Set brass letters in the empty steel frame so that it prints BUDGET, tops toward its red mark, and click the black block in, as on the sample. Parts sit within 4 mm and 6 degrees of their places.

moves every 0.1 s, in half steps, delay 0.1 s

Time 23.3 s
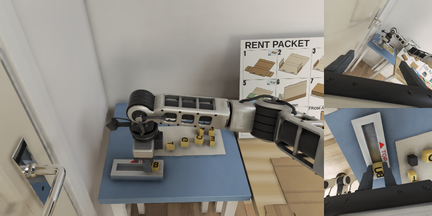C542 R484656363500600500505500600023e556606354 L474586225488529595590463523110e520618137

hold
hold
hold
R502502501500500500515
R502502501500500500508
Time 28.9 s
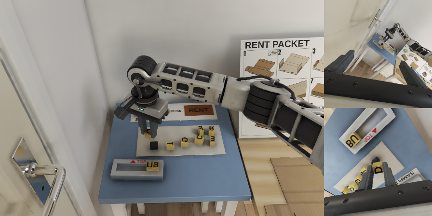C542 R484645382500600500420500561023e552596357 L474586225488529595590463523110e520618137

R488498460500572500500
R491500459500570500500
R490500457500570500500
R488502456500568500500
R487504453500566500500
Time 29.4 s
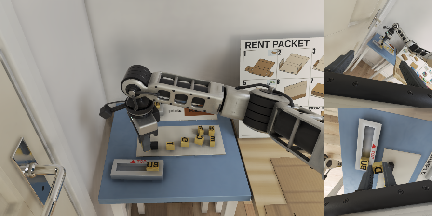C542 R481645371500600500473500596023e551601355 L474586225488529595590463523110e520619137

R490508457500556500500e491526485
R492514468500538500500
R494518482498522499500
R499516493500510500500
R501512498
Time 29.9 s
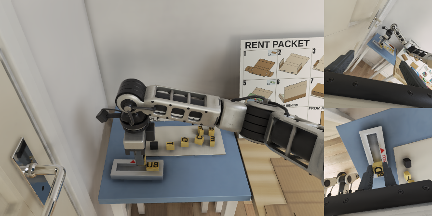C542 R479649364500600500505500600023e550606353 L473586225488529595590463523110e520618137

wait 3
R500500500
R500502500
R498506499
R500510500
R500510500
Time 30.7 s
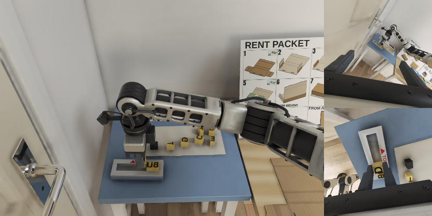C542 R479651364500600500505500600023e550606352 L474586225488529595590463523110e520618137

R500510500
R500512500
R500512500
R500510500
R500510500
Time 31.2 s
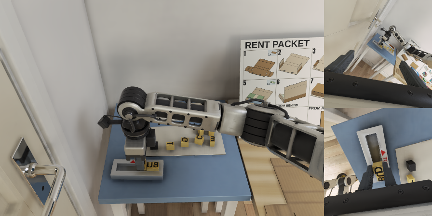C542 R479654364500600500505500600023e550607352 L474586225488529595590463523110e520618137

R502510501
R503510499
R504508500
hold
R500502500
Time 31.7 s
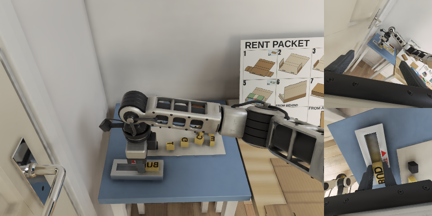C542 R480656364500600500505500600023e551608352 L474586225488529595590463523110e520618137

hold
hold
R500502500500500500515
R500502500500500500508
hold
hold
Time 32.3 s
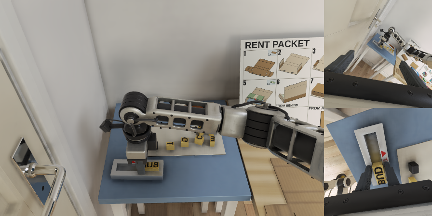C542 R480657364500600500505500600031e551608352 L474586225488529595590463523110e520618137

R500496500
R500482500
R503468503500494500500
R516466513500480500500
R530472521500464500500
R541480530500448500500e540470523
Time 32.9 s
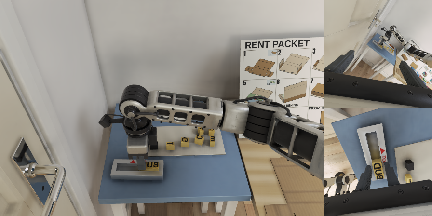C542 R482651365500600500495500600031e554603355 L473586225488529595590463523110e520618137

R546488535498436499500e545466521
R548494535498430499500e545460521
R546496535500430500500e544458519
R544498534500430500500e539462514
R542500533500428500500e539466510
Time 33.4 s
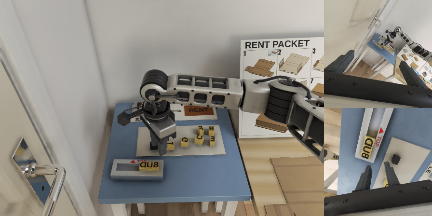C542 R494648374500600500439500579031e566593360 L474586225488529595590463523110e520618137

R544502534500428500500e535484504
R546502535500430500500e536504498
R550506536501432498500e535516493
R550510536501438498500
R538516529501454498500
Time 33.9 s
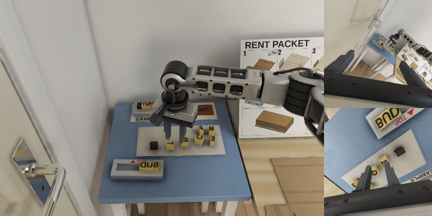C542 R505649383500600500405500532031e574593360 L474586225488529595590463523110e520618137

R525522519500470500500
R511520509500484500500
R506514502
R500506500
hold
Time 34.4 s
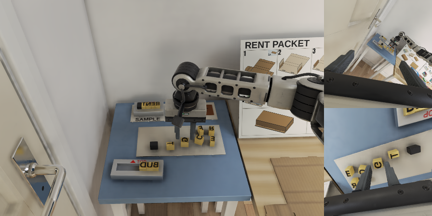C542 R511653387500600500400500507031e577596359 L474586225488529595590463523110e520618137

hold
hold
R500502500
R500508500500502500500
R500512500
R500512500
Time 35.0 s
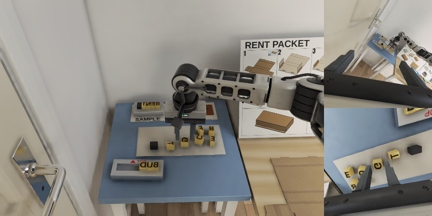C542 R511655387500600500400500508031e577596359 L474586225488529595590463523110e520618137

R500510500
R501512498
R500512500
R500512500
hold
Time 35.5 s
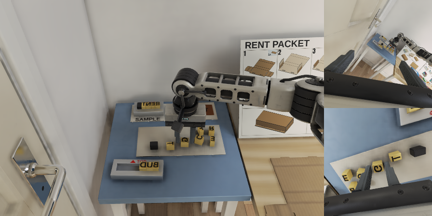C542 R511658387500600500400500508031e577596358 L474586225488529595590463523110e520618137

hold
R500500500
hold
R500500500500500500487
hold
hold
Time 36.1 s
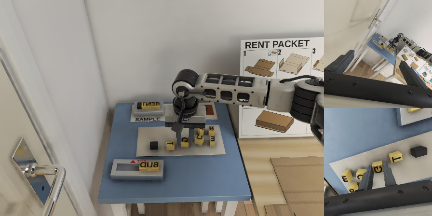C542 R511658387500600500400500508023e577596358 L474586225488529595590463523110e520618137

hold
R500498500500500500494
R500482500
R500462500
R494452493500510500500
R487452484500524500500
R473462467500542500500
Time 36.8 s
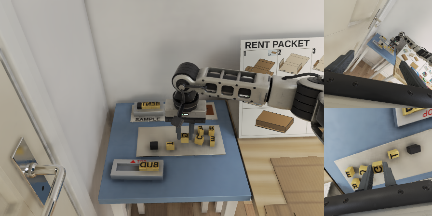C542 R510651386500600500401500514023e577595359 L474586225488529595590463523110e520618137

R459474452500560500500
R451484451501570498500
R448490454500572500500
R449494461499568502500e460478507
R455498468499564502500e462496502
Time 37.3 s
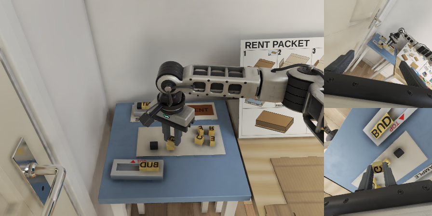C542 R500645375501600500420500560023e570589361 L474586225488529595590463523110e520618137

R453500472499564502500e459524494
R447500471499568502500e448548485
R436502471500570500500
R431502473500570500500
R431506478502562501500
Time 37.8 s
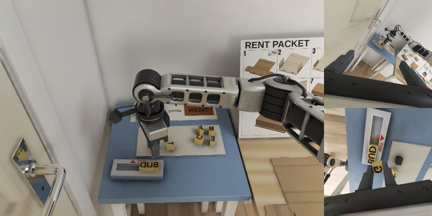C542 R485646367501600500476501597023e553599357 L474586225488529595590463523110e520618137

R448512485502544501500
R467518490499524502500
R486516498499510502500
R496510500
R498504499
